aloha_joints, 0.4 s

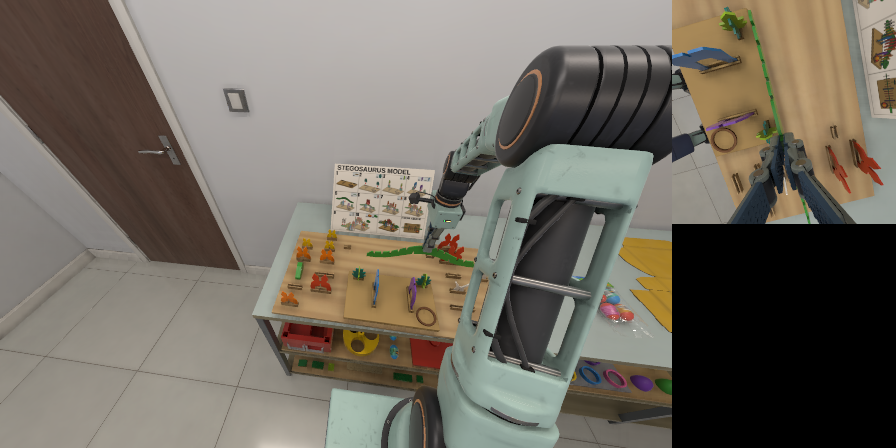R joints 8 27 -3 103 2 49 -101, 510 -88 198, 2 0 -100, 100 -2 2, 3. Torso joints 353. Base. Camera 2 145 735, 73 9 -68, 12 -99 0
[0.136, 0.465, -0.057, 1.799, 0.031, 0.861, -1.755, 0.02, 0.353, 0.000, 0.000, 0.000]

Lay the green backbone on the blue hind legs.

[0.014, 0.277, -0.025, 2.018, 0.009, 0.839, -1.593, 0.00, 0.353, 0.000, 0.000, 0.000]
